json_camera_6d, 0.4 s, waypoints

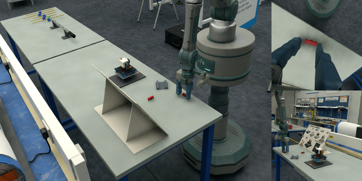R 282 31 1497, 9 82 56, 72 33 -61, 47. Base. Camera 915, -9 -82 -56
{"arm": {"position": [0.282, 0.031, 1.497], "rotation": [0.686, -0.463, 0.561, 0.722, 0.335, -0.606], "gripper": 0.047}, "base": [0.000, 0.000, 0.000]}

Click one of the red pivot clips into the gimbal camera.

{"arm": {"position": [0.282, 0.033, 1.499], "rotation": [0.686, -0.462, 0.562, 0.722, 0.335, -0.605], "gripper": 0.042}, "base": [0.000, 0.000, 0.000]}
